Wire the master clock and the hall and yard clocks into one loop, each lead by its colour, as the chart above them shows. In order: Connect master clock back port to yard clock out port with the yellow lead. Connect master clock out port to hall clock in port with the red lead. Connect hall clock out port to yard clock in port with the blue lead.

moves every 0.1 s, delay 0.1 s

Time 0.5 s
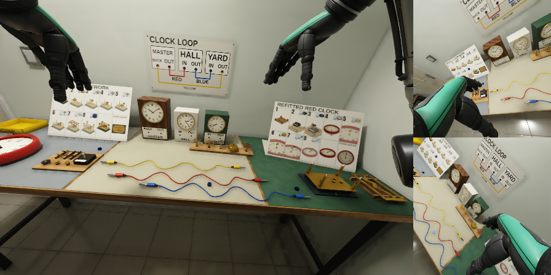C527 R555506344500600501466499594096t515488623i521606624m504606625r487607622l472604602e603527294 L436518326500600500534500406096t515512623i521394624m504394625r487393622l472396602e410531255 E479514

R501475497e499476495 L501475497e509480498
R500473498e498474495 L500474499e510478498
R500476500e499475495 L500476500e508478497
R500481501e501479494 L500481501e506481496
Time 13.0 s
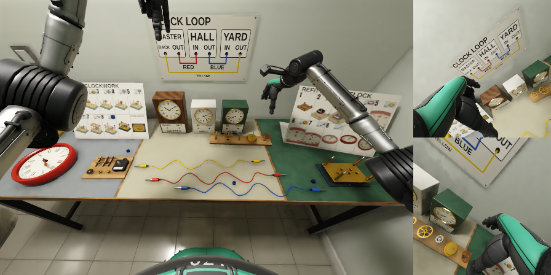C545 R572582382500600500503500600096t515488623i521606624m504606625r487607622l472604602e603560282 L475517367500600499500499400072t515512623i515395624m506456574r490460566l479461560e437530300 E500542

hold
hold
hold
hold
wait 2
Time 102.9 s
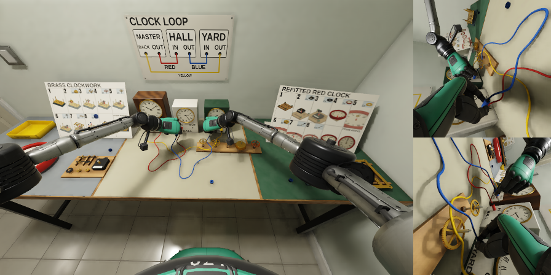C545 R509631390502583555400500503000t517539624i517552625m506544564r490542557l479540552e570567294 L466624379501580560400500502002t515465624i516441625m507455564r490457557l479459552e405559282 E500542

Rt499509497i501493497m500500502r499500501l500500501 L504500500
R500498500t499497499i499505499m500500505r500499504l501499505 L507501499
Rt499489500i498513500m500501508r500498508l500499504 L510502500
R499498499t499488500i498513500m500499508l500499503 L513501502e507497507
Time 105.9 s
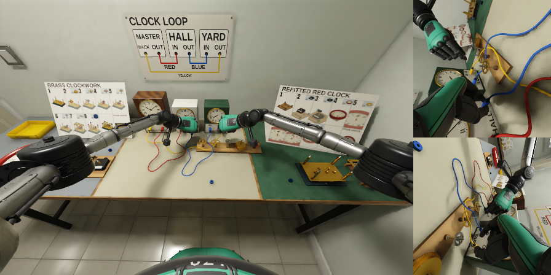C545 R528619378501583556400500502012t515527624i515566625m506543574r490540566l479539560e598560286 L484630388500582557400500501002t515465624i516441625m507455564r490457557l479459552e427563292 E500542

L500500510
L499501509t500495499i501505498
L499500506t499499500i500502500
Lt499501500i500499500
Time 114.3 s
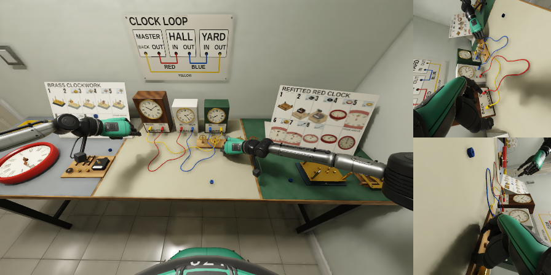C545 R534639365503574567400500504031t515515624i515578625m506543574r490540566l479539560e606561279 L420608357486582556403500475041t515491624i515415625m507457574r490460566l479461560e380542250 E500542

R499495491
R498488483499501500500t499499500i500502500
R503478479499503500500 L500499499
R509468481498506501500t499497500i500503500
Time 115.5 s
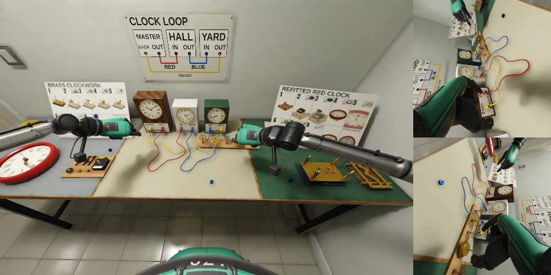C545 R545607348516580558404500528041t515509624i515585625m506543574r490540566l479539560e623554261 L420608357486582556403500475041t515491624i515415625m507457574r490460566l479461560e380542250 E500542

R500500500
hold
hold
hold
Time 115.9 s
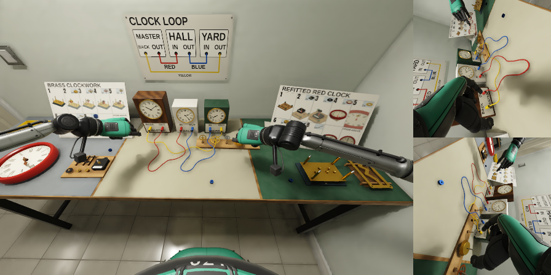C545 R545607348517580558404500528041t515508624i515585625m506543574r490540566l479539560e623554261 L420608357486582556403500475041t515491624i515415625m507457574r490460566l479461560e380542250 E500542

hold
hold
hold
hold
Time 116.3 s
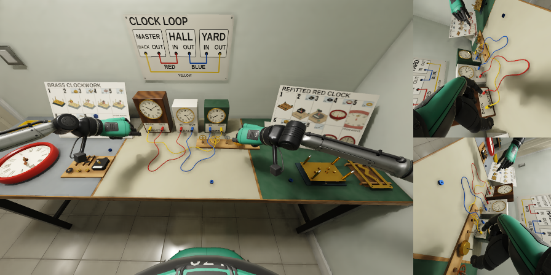C545 R545607348517580558404500528041t515508624i515585625m506543574r490540566l479539560e623554261 L420608357486582556403500475041t515491624i515415625m507457574r490460566l479461560e380542250 E500542

done
